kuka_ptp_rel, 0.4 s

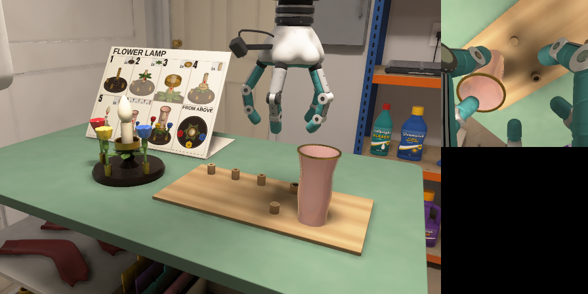R joints 23 41 98 1 41 -19, 574 -216 188, 1 1 -100, 100 -9 1, 84, tips 0 -50 147, 48 -16 147, 29 40 146, -29 40 146, -47 -16 147. Torso joints 830. Base. Camera -17 -339 338, 87 36 -33, 38 -92 1

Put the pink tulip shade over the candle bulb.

PTP_REL {A1 5.03, A2 3.75, A3 -4.03, A4 0.02, A5 0.32, A6 -5.04}
GRIP(84.1)
